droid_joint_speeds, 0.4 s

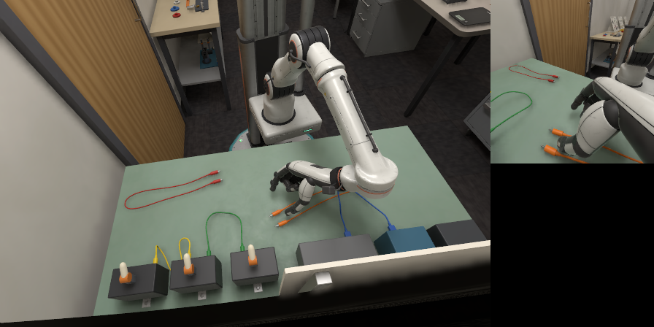R joints 0 32 79 -83 132 136, 576 -183 46, 10 -56 -82, -99 -17 0, 48, tips 21 19 177, 22 114 178, 9 62 106, -14 57 94, -30 56 85. Torso joints 287. Base. Camera 884 -327 748, -56 8 -82, 27 96 -9

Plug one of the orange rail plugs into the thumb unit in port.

[0.00, 0.01, -0.01, 0.00, 0.01, 0.00, 0.65, 0.000, 0.000, 0.000, 0.000, 0.000, 0.000, 0.000, 0.000, 0.000, 0.000, 0.000, 0.000, 0.000, 0.000, 0.000, 0.000, -0.003, -0.004, 0.000]
